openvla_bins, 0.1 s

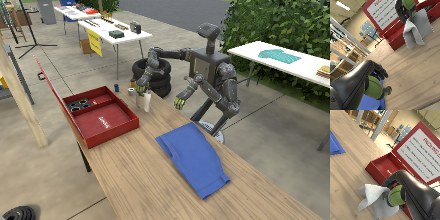R -153 -112 1426, -9 85 52, -63 36 -69, 5, tips 10 41 122, 22 59 125, 4 62 126, -13 56 122, -27 56 109. L 99 -25 1389, -17 87 47, 79 -16 59, 26, tips 15 -26 125, 21 -67 126, 5 -68 125, -13 -68 122, -28 -70 109. Base. Camera 890, 0 -81 -58

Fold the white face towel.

126 128 127 126 137 135 0 128 128 128 128 128 128 128 128 128 128 128 128 128 128 128 128 128 128 128 128 128 69 128 128 128 128 128 128 128 128 128 128 128 128 128 128 128 128 128 128
